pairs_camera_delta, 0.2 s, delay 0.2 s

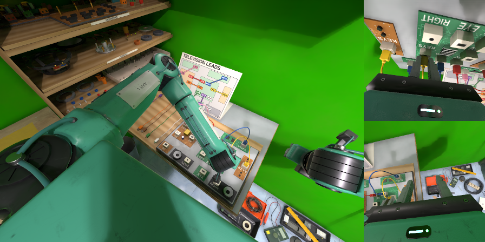R 397 123 491, 39 11 91, 79 47 -39, 55. L 222 160 695, 39 11 91, -79 -47 39, 17. Base. Head 32 50. Camera 707, 0 -64 -77

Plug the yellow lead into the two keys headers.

R: position x=+0 y=+0 z=+0 | L: position x=+0 y=+1 z=+1 rotation rx=+0.0 ry=+0.3 rz=+0.4 grip=+13 | head pan=+0.0 tilt=-0.1
